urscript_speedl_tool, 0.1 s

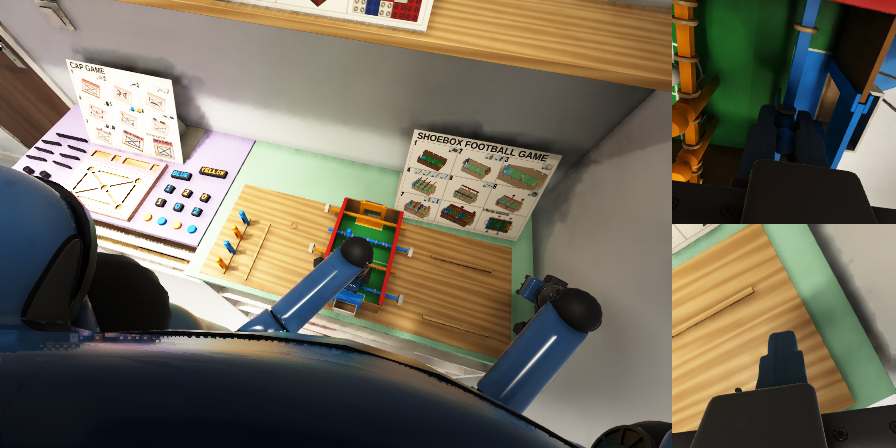R 478 727 211, 28 87 41, 83 -1 -56, 0. L 43 843 265, -1 100 1, -29 1 -96, 17. Base. Camera 923, 0 88 48, 100 0 0

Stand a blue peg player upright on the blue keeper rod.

speedl(in_tool([0.000, 0.000, 0.000, 0.00, 0.00, 0.00]), a=5) # right
rq_move(255) # right
speedl(in_tool([-0.001, -0.004, 0.003, 0.00, 0.00, 0.00]), a=5) # left
rq_move(168) # left
set_base([0.000, 0.000, 0.00])
